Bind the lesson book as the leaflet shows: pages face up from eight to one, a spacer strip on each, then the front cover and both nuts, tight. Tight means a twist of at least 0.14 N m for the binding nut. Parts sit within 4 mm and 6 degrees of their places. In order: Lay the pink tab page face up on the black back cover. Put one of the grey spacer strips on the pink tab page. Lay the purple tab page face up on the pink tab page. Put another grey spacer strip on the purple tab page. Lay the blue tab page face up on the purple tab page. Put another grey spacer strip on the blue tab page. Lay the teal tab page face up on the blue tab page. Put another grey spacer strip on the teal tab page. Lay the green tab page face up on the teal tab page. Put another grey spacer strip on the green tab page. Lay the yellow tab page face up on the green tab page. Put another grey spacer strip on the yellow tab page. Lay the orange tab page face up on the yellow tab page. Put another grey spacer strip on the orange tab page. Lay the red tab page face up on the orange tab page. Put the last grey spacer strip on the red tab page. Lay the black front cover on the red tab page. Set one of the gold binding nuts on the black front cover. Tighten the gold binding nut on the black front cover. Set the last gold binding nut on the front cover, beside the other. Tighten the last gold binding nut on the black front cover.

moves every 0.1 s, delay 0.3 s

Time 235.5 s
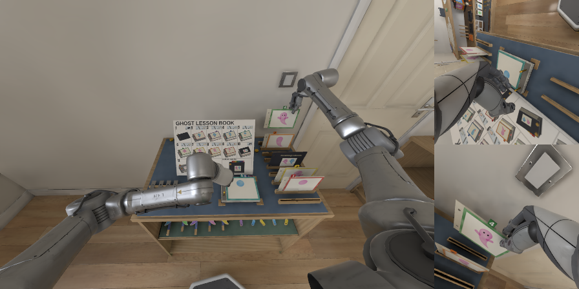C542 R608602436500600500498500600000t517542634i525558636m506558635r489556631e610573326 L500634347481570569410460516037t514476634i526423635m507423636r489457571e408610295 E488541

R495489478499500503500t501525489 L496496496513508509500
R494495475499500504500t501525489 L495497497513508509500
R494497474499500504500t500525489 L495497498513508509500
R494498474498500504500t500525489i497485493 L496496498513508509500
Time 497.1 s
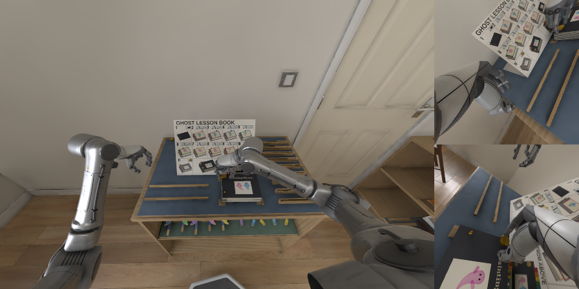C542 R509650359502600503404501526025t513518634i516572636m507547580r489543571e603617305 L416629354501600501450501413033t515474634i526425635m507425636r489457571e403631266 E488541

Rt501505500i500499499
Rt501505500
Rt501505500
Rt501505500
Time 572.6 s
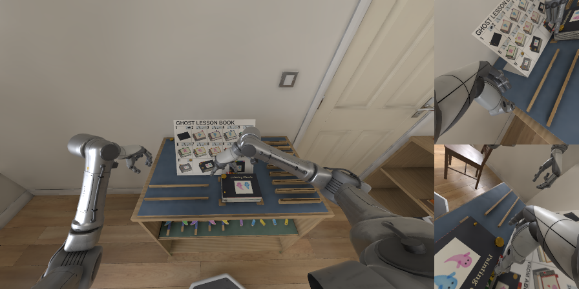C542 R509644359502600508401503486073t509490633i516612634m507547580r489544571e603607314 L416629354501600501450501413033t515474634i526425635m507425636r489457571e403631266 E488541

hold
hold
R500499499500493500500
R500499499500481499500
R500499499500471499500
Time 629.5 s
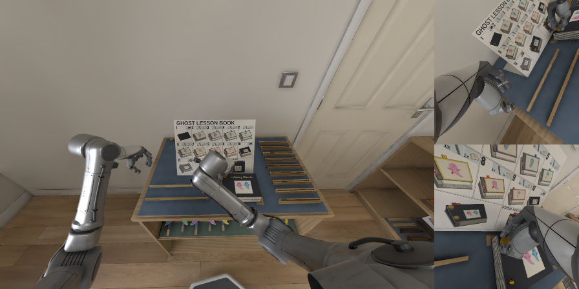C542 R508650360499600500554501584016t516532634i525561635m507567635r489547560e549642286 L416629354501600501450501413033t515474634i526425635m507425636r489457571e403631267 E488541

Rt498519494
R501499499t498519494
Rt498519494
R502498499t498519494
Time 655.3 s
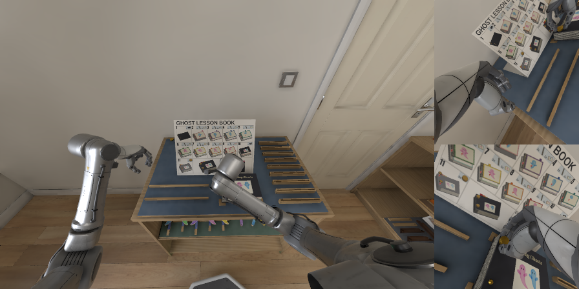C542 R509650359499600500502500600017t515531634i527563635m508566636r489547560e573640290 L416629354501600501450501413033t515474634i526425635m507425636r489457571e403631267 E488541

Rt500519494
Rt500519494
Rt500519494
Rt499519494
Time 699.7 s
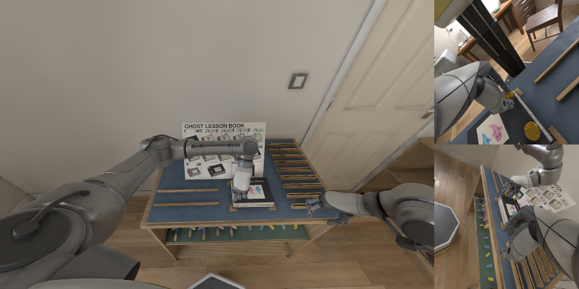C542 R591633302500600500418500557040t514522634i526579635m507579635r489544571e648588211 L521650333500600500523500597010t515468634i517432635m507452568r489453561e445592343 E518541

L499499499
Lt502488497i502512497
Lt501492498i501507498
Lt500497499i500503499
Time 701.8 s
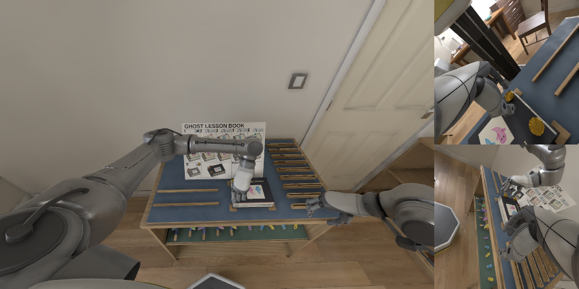C542 R591633302500600500418500557040t514522634i526579635m507579635r489544571e648589211 L521649333499600500532501595026t514479634i517420635m506454579r489457571e447587345 E518541

L498500499500448499500
L498500499500446499500
L498499499500445499500
L498499499500446499500
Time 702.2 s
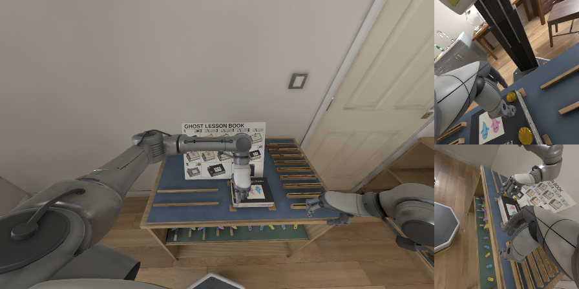C542 R591633302500600500418500557040t514522634i526579635m507579635r489544571e648589210 L521647333499600500494500600032t513482634i516416635m506453580r489457571e436588344 E518541

L499499499500446498500
L499500499500449498500e471531472
L499499498501467498500
L499499498501487498500
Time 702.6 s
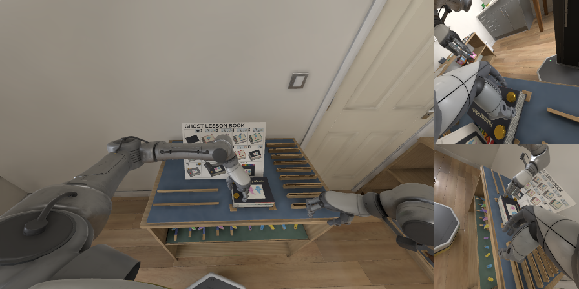C542 R591633302500600500418500557040t514522634i526579635m507579635r489544571e649588210 L520647333498600500420499561038t512487634i516412635m506453580r489457571e418592338 E518541

hold
hold
hold
hold
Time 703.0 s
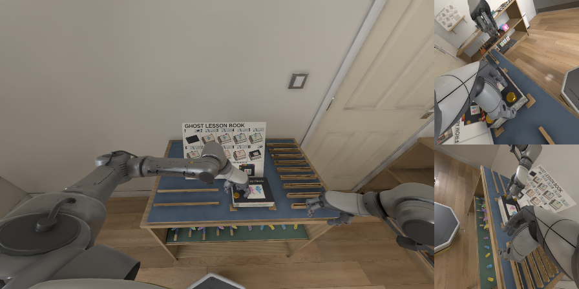C542 R591633302500600500418500557040t514522634i526579635m507579635r489544571e649588211 L521646333500600499401500517038t512487634i516412635m506453580r489457571e410601330 E518541

L499500499
L498500499
hold
hold
hold
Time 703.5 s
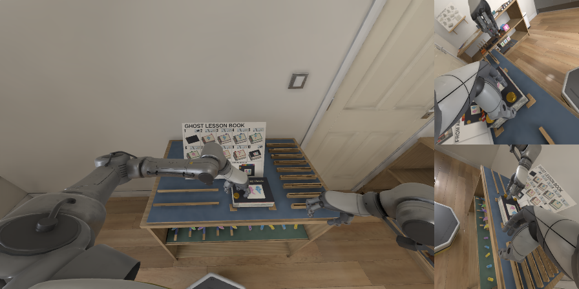C542 R591633302500600500418500557040t514522634i526579635m507579635r489544571e649588211 L521647333501600499401501517038t512487634i516412635m506453580r489457571e410601330 E518541

Lt500501500i500499500m500500501
Lt499506501i502493501m500499512
Lt498514501i505484501m499489534
Lt497519499i507484500m499459549
Lt498516498i507486499m501445539
Li504492498m501455516
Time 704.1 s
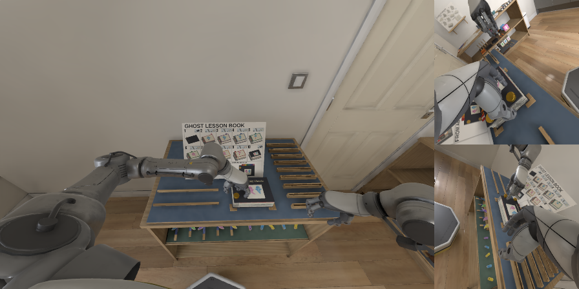C542 R591633302500600500418500557040t514522634i526579635m507579635r489544571e649588211 L520647333501600499401501517045t512491635i517406636m506453589r489457571e409601330 E518541

Li502495499m501475502
Lm500487500
hold
Lm500497500
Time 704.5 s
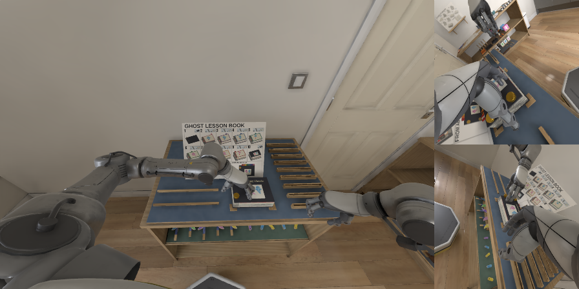C542 R591633302500600500418500557040t514522634i526579635m507579635r489544571e649588211 L520647333501600499401501517100t509510633i525389635m506397635r489457571e409601330 E518541

L499500499500489500500t501495501i500504501m500506500
L499500499500471501500t501494501i500508501m500510500
L499500498500457500500t501492500i500510500m500511500
L499499499501451500500t501491500i500509500m500510500
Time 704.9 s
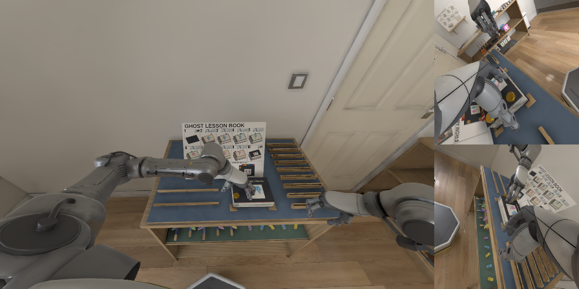C542 R591633302500600500418500557040t514522634i526579635m507579635r489544571e649588211 L520647333501600500401501516104t509510633i525388635m506388635r489457571e409601330 E518541

L499499499501452500500t502490500i500509500m500510500
L500499499501456500500t502490500i500510500m500511500
L500500499501464500500t502490500i500510500m500511500
L501501499501474501500t502490500i500510500m500511500
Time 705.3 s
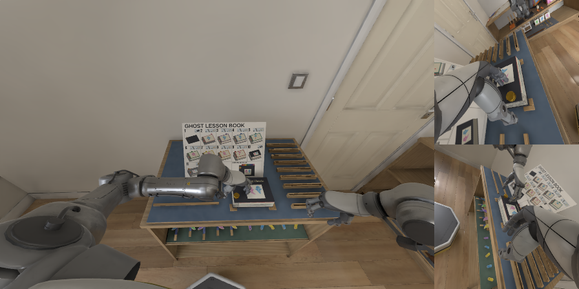C542 R591633302500600500418500557040t514522634i526579635m507579635r489544571e649588211 L520647333501600499409500458081t511498634i525400636m506402635r489457571e411615320 E518541

L500502499501481501500t502490500i500510500m500510500
L499502499501484501500t502490500i500510500m500505500
L499502499501484501500t501492500i500505500m500505500
L500501499501484500500t500497500i500504500
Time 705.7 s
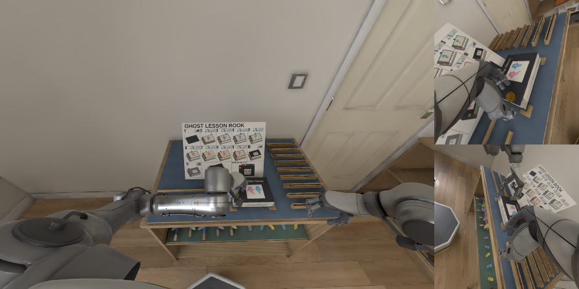C542 R591633302500600500418500557040t514522634i526579635m507579635r489544571e648588211 L521647332501600499435500424058t512487634i525412636m506415635r489457571e421628311 E518541

L500502499501484500500t500501500m500501500
L499502499500484501500t500497499i500504499m500502499
L499502499500484501500t500499500i500501500m500501500
L499502500500484500500t500498500i500501500
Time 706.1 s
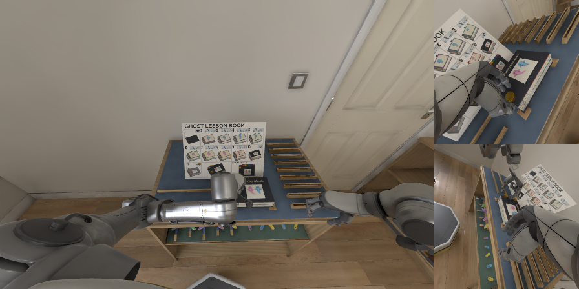C542 R591633302500600500418500557040t514522634i526579635m507579635r489544571e648588211 L521648332501600500457501410039t514477634i525422636m506423635r489457571e428633306 E518541

L499502499500485500500t500494499i500503499m500503499r500500498
L499501499500485500500t500499500i500499500m500499500r500500501
L499501499501487501500r500500501
hold
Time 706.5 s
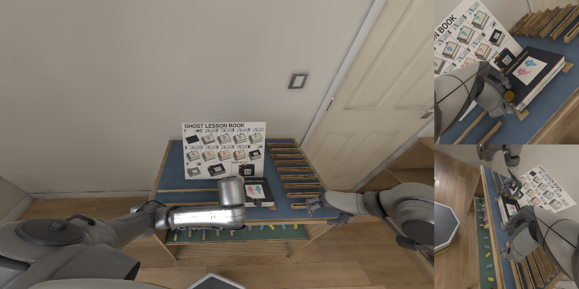C542 R591633302500600500418500557040t514522634i526579635m507579635r489544571e648588211 L521649333501600500478500402036t514476634i525424636m506424635r489457571e435637302 E518541

hold
Lt500501500
hold
Lt500497500i500504500m500503500
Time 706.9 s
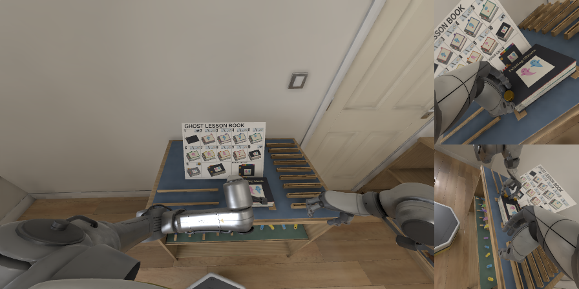C542 R591633302500600500418500557040t514522634i526579635m507579635r489544571e648589211 L521650333500600501492501400036t514475634i525423636m506423635r489457572e441639299 E518541

Lt501496500i500506500m500505500
Li500506500m500505500
Lt500497501i500506500m500505500
Lt500497501i500506500m500505500
Lt501496500i500506500m500505500
Lt501494500i500501500m500505500
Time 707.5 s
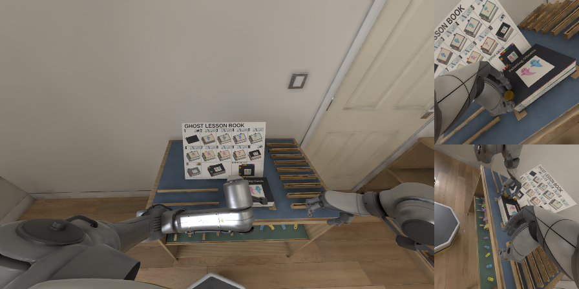C542 R591633302500600500418500557040t514522634i526579635m507579635r489544571e648589211 L521650333500600501492501400028t515472634i525428636m506427635r489457572e441639299 E518541

Lt500499500i500500499m500505500
Lt501493498i499506498m500502499r500500499
Lt501488496i499509497m500504497r500500497
Lt501487496i499509498m500505497
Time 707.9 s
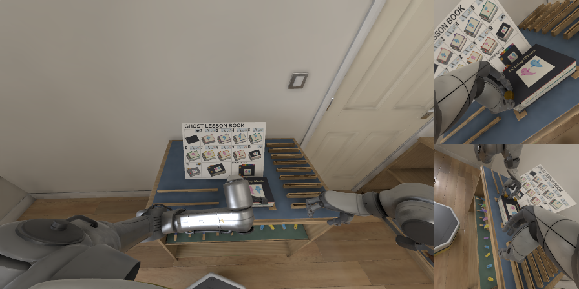C542 R591633302500600500418500557040t514522634i526579635m507579635r489544571e648589211 L521650333500600501492501400020t515469635i526432636m506433636r489457572e441639299 E518541

Lt501488497r500500497
Lt501488497r500500497
Lt501488497r500500497
Lt501488497r500500497
Lt501488497r500499497
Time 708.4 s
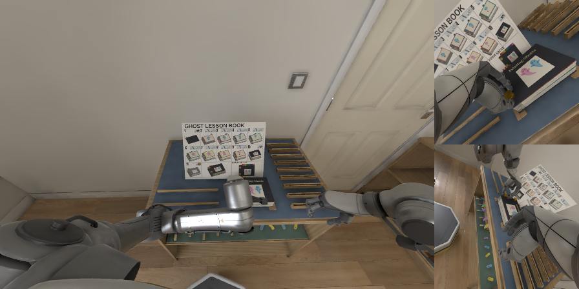C542 R591633302500600500418500557040t514522634i526579635m507579635r489544571e648588211 L521650333500600501492501400018t516468634i526433636m507433635r489457568e441639299 E518541

Lt501488497r500499497
L500499500t501488497r500499497
Lt501488497
Lt501488497r500499498
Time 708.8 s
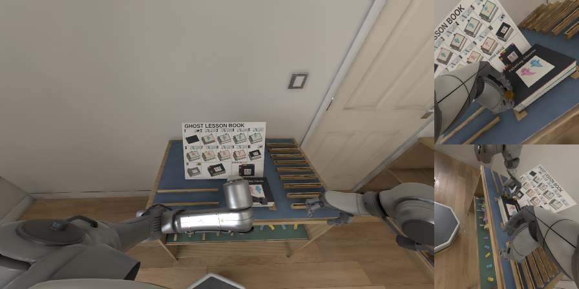C542 R591633302500600500418500557040t514522634i526579635m507579635r489544571e648588211 L521650333500600501492501400018t516468634i526433636m507433635r489456565e441639299 E518541

L499499499500503499500t501487496e495497505
L499499499500519499500t501487496r500498499
L499499500500537500500t501486496i498508498m500505498
L499498500500548500500t501486497
